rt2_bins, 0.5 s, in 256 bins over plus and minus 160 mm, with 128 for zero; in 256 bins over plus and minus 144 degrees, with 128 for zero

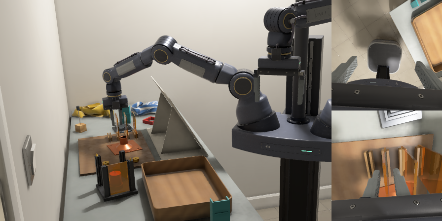R 82 -789 85, -1 0 -100, -60 80 0, 24. L 446 2 354, 0 0 -100, 0 -100 0, 110. Base. Camera 1642 215 700, -86 -41 -30, -42 91 -6

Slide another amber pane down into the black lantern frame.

0 128 128 128 128 128 128 254 128 128 128 128 128 128 0 128 128 128
